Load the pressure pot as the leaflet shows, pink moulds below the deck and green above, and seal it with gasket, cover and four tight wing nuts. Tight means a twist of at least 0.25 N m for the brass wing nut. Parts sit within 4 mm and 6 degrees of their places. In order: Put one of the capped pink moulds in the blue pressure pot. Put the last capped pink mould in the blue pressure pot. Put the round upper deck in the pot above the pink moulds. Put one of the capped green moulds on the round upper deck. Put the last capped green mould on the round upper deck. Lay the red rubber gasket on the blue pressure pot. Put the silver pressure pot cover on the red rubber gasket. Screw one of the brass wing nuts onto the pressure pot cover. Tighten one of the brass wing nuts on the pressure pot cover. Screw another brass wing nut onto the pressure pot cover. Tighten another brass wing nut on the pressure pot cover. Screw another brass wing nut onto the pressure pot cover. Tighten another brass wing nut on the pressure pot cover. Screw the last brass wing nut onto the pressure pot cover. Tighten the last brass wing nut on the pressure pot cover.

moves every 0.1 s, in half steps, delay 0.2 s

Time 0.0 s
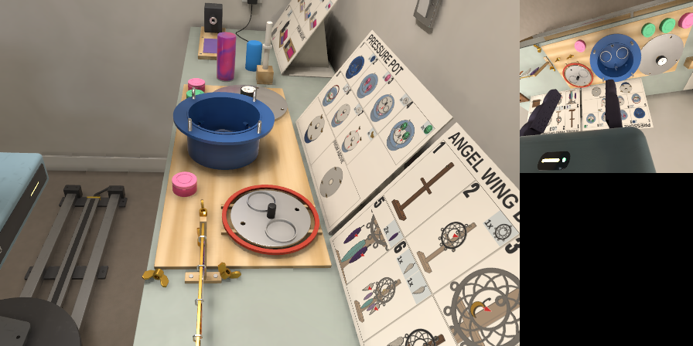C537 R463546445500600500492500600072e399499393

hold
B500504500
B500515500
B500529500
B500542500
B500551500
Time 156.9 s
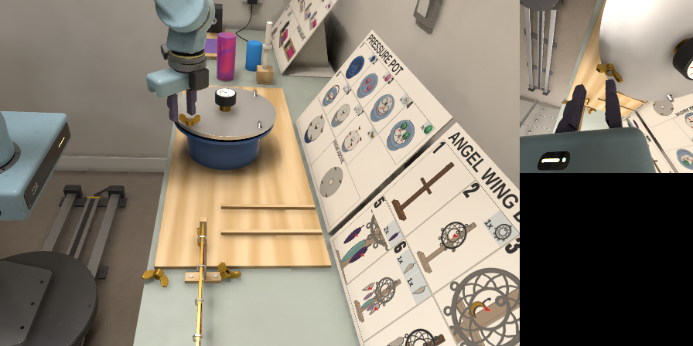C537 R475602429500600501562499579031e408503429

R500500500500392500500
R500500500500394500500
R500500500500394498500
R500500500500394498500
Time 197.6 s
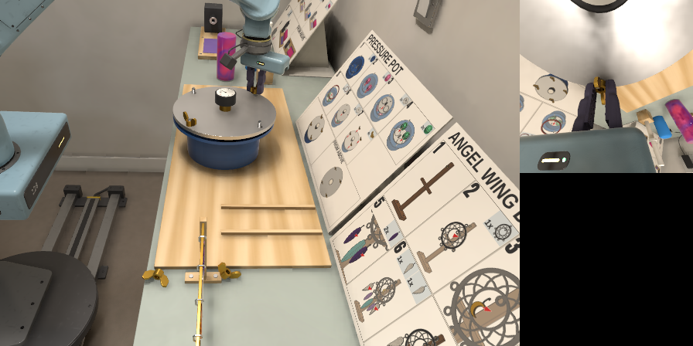C537 R506607471500600500409500543014e434525448

hold
hold
R500502500500508500500
R500502500500518500500
R500502502500526500500
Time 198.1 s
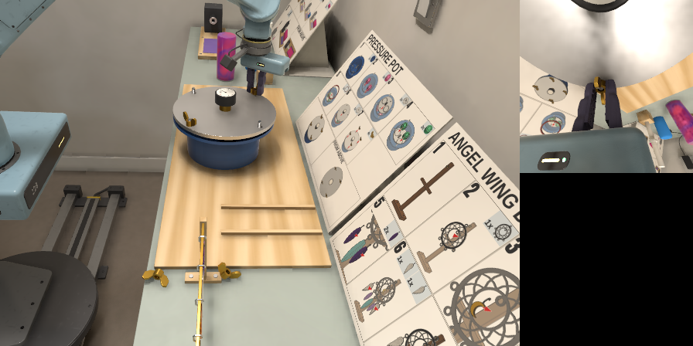C537 R506608471500600500409500542014e434525448

R500504502500534500500
R500502502500538500500
R500502500500538500500
R502502500500540500500
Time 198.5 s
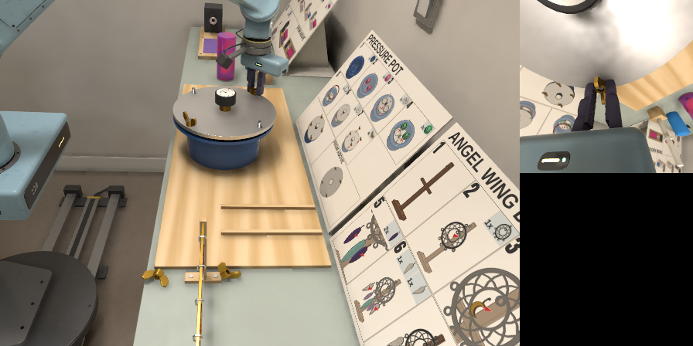C537 R506608471500600500419500558014e433526450

R502502500500540500500
R502504500500538500500
R502504500500538500500
R502504500500538502500
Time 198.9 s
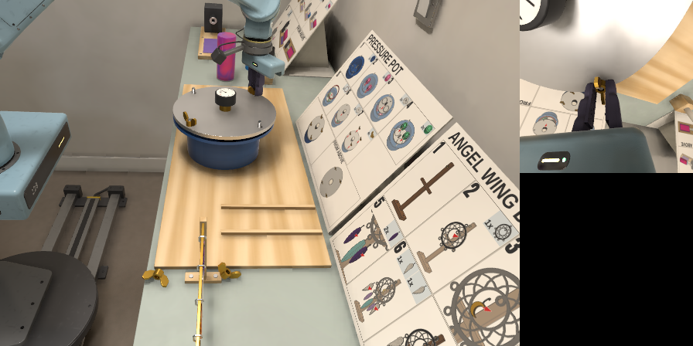C537 R506608472500600501436500577014e433526452

R502502500500538502500
R502502500500538500500
R502502500500540500500
R502502500500540500500
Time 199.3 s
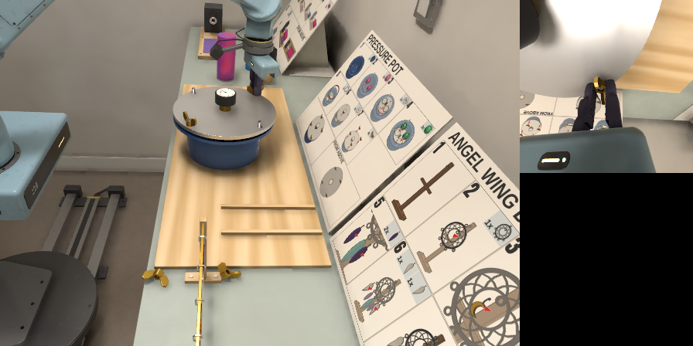C537 R507608472500600500460500592014e433527454

R502502500500538500500
R502502500500538500500
R502502500500538500500
R502502498500538500500
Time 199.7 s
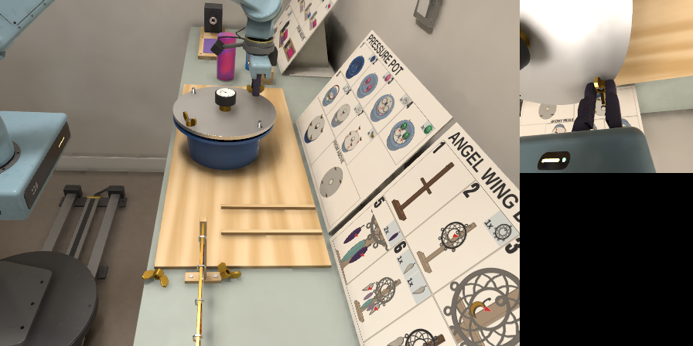C537 R507608472500600500492500600014e432527457

R502502498500538500500
R502502498500538500500
R500502498500538500500
R500502498500538500500
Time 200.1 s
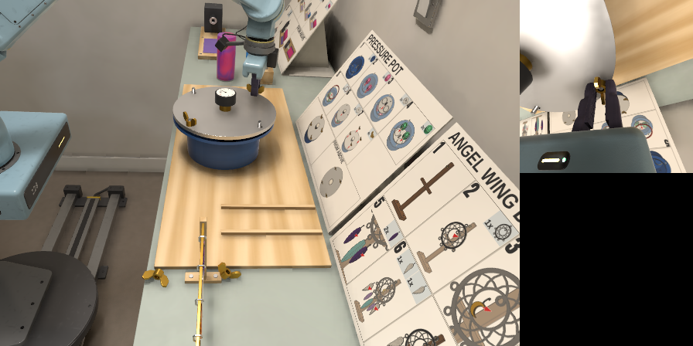C537 R508608472501600500520500598014e432528459

R500502498500538500500e498508516
R500502498500538500500
R500502496500538500500
R500502496500538500500
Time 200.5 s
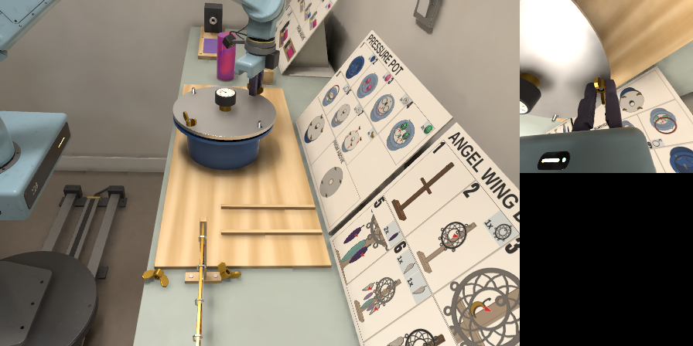C537 R508608472501600500547500588014e432529462

R500502496500538500500
R500502498500530500500
R500502498500522500500
hold
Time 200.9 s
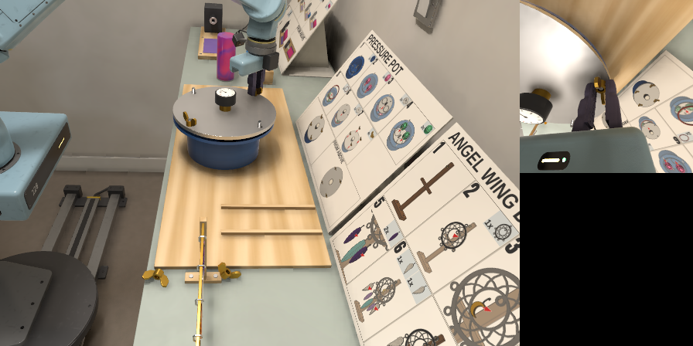C537 R509608471501600500567499574014e431530464

R498502498500504500500
hold
hold
R498502498500508500500
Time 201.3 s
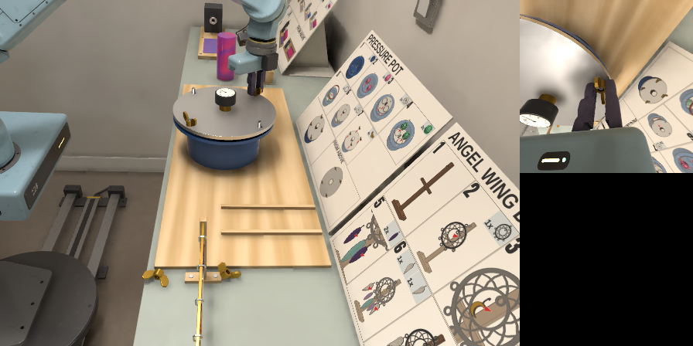C537 R509608471501600500577499564014e431531465

R498502498500518500500
R500502498500526500500
R500502498500534500500
R498502496500538500500
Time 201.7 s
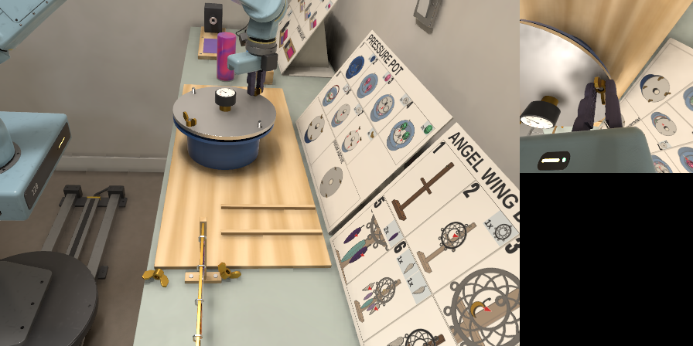C537 R509608471501600500581499559014e431531465

R498502496500538500500
R498502496502538500500
R498502496502538500500
R498502496500538502500
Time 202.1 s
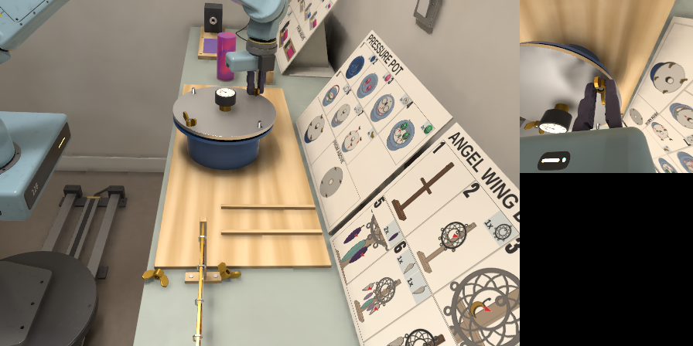C537 R509608471501600500592499539014e431532467

R498502496500538502500
R498502498500538500500
R496502496500538500500
R498502496500538500500
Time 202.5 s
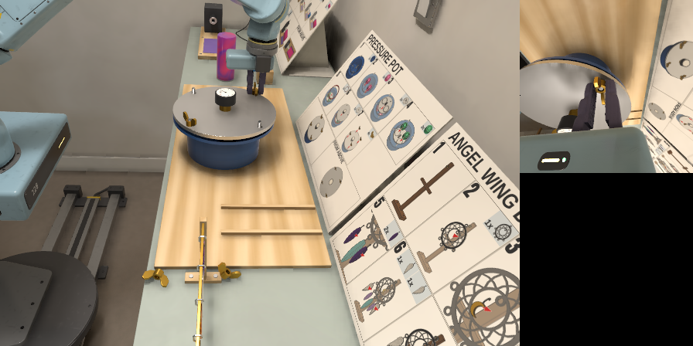C537 R509608470500600500599500511014e431533469

R498502496500538500500
R498502498500538500500
R498502498500538500500
R498502498500538500500
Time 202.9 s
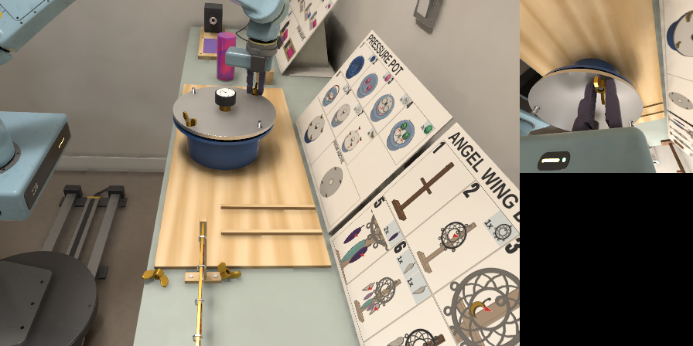C537 R509608470501600500598499479014e430534472

R496502498500538500500e498510520
R496502498500538500500
R496502498500538500500
R496502498500538502500
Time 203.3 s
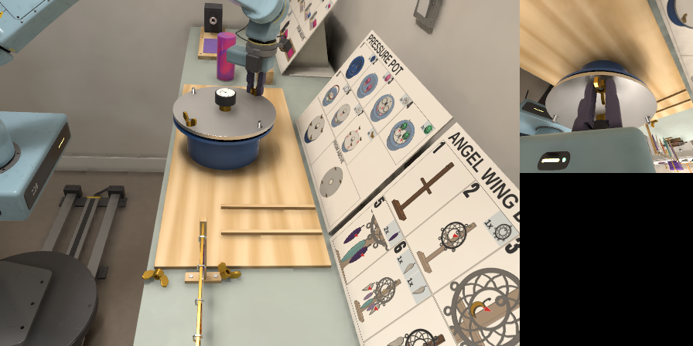C537 R509608469501600500588499453014e430536475

R496502498500538502500
R496502498500538500500
R496500500500538500500
R496500500500538500500
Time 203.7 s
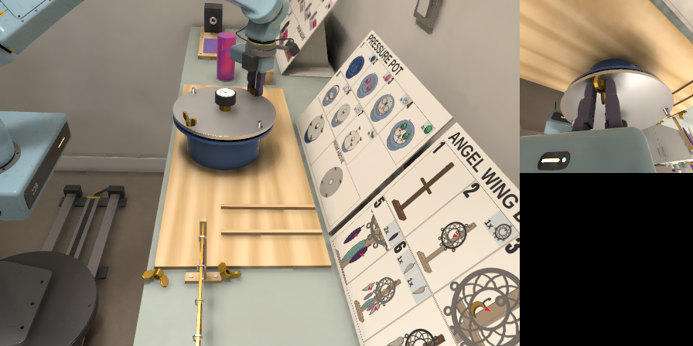C537 R509608469500600500571500429014e430538478

R496500500500538500500
R496500500500536500500
R496500500500536500500
R496500500500530500500
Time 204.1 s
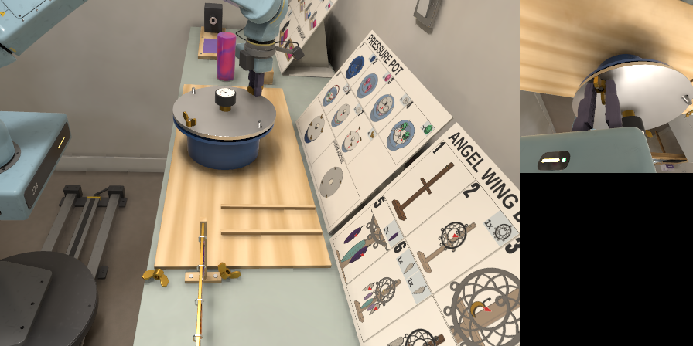C537 R508608468500600500548500412014e429540480

R498500500500522500500
R498500500500512500500
hold
hold
